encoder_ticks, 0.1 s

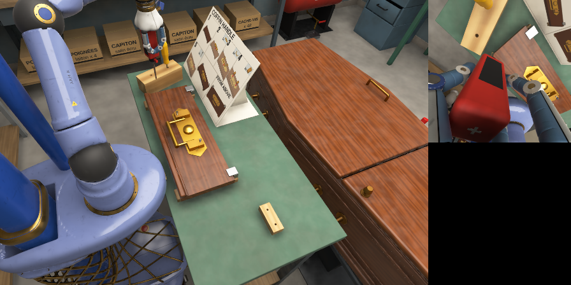R joints -100 36 -70 82 34 85 103, 324 401 244, 0 1 -100, 31 -95 -1, 24, tips 0 -47 146, 6 4 146, -4 4 146. Torso joints 530. Base. Camera 187 -467 809, 25 56 -79, 92 -38 2
906,2462,1250,2981,2439,3012,3219,24,0,-47,146,6,4,146,-4,4,146,530,0,0,2048

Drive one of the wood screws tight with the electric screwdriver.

857,2396,1185,3080,2389,2982,3167,34,0,-15,137,-25,-15,116,26,-15,117,530,0,0,2048
